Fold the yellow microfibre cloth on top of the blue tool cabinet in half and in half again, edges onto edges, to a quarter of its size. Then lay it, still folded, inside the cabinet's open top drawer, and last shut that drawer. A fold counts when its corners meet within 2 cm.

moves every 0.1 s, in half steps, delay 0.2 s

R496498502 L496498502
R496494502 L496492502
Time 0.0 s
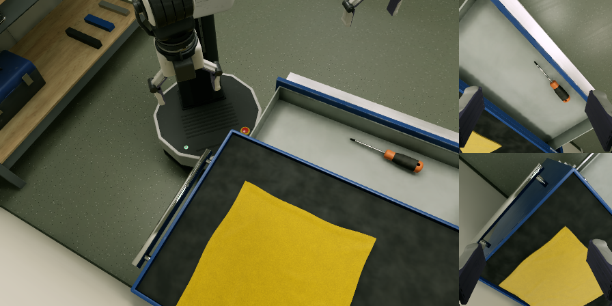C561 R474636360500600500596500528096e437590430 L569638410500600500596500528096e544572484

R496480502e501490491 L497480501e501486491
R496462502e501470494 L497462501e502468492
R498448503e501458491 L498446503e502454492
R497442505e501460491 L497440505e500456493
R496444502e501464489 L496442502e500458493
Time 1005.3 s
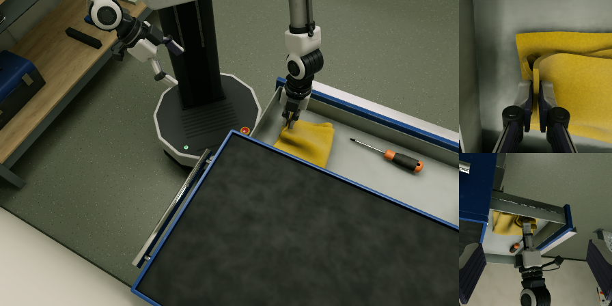C561 R458670407559581496507500600096e424556446 L532714393491599489593504464006e524592438

hold
hold
L501490498499496502500
L503482495498490503500
L506472490495486504500
L508468486494482506500
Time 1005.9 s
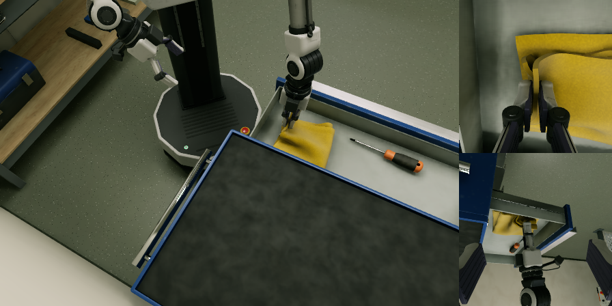C561 R458670407559581496507500600096e424556446 L532714393491599489594504465006e524593438

L509464484494482506500
L512464484494482506500
L510466483494484506500
L511466481494484506500
L507470476493488505500
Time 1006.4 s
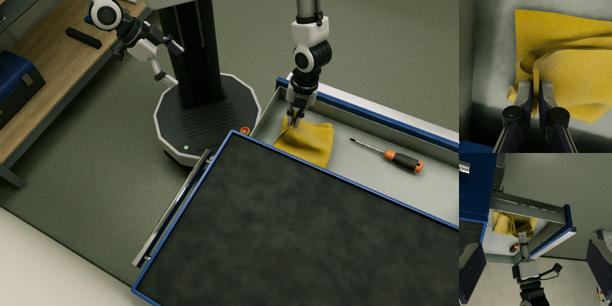C561 R458670407559581496507500600096e424556446 L534706389489598484597507479006e527588441

L505478475493490505500
L500490477
L498496483
L498500492497500501500
L498498499
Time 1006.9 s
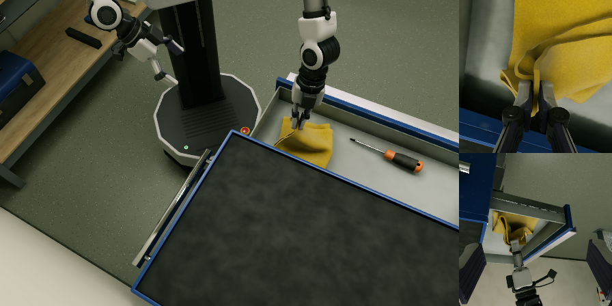C561 R459670407559581496507500600096e424556446 L536701383487597478599510487006e529586443

hold
hold
hold
hold
L504492500499486502500
L507486500497472501500
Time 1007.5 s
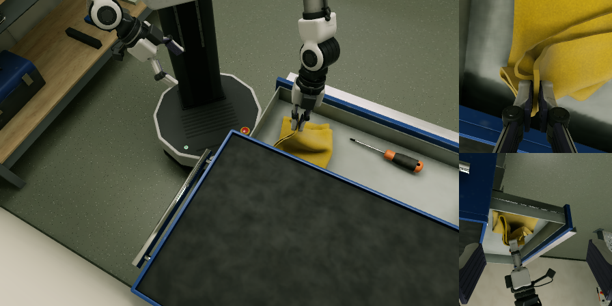C561 R459670407559581496507500600096e424556447 L535701382487596477599510487006e529587442

L510482499496466502500
L509484501496468502500
L507488500496480502500
hold
L499500502500498500500
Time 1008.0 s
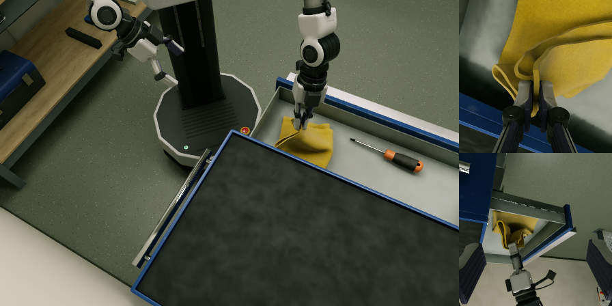C561 R458670407559581496506500600096e424556446 L537699382490596473599512506006e529584444

hold
hold
hold
hold
hold
L496504502
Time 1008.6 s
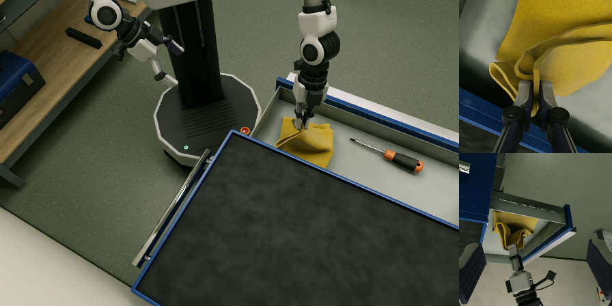C561 R459670407559581496507500600096e424556446 L538698381491596472599512510006e529584444

L495510504
L492516507
L492518507501502503500
L489520507502504504500
L492520507503504502500
L491522508504506500500
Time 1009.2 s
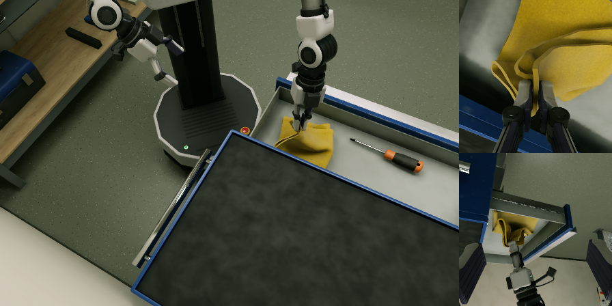C561 R459670407559581496507500600096e424556446 L536701382490596472599513510006e528586443

L491520508504508500500
L492516507
L494510506502504501500
hold
hold
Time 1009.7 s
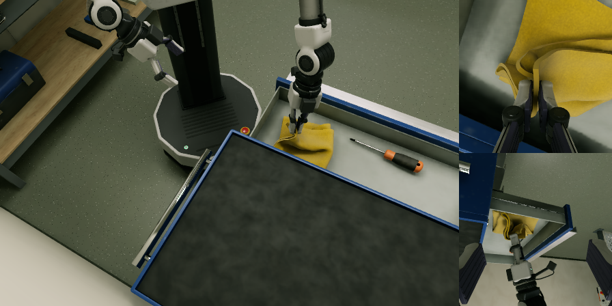C561 R459670407559581496507500600096e424556446 L534706383488596476599514505006e528589440

L499498502
hold
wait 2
L499502511502510497500
L496508519503520495500
L494512527506528494500
